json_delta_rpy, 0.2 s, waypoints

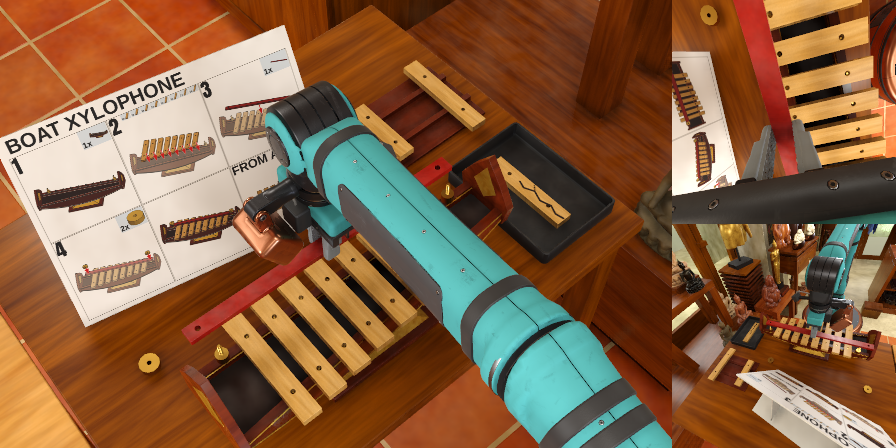R 748 42 176, 1 1 -100, -99 -15 -1, 21. Camera 160 292 1140, 52 -24 -82, -49 -87 -5

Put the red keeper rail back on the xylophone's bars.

{"arm": {"position": {"x": -10.9, "y": -14.8, "z": -11.2}, "rotation": {"roll": -0.5, "pitch": 0.3, "yaw": 0.5}, "grip": 0.00}}
